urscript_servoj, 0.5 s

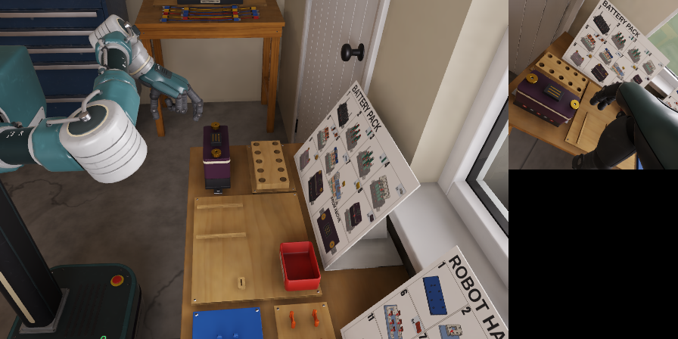R joints 105 21 -82 122 72 -101 98, 432 60 239, 0 0 -100, 100 -1 0, 80, tips 15 -1 124, 24 94 125, 6 94 125, -10 40 66, -21 39 59. Torso joints 590. Camera 563 -749 758, 6 75 -65, 100 -6 2
servoj([1.8267, 0.3700, -1.4299, 2.1263, 1.2506, -1.7556, 1.7067])
rq_move(43)
set_thumb([0.015, -0.001, 0.124])
set_index([0.024, 0.094, 0.125])
set_middle([0.006, 0.094, 0.125])
set_ring([-0.010, 0.040, 0.066])
set_little([-0.021, 0.039, 0.059])
set_torso([0.590])

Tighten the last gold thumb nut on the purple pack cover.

halt
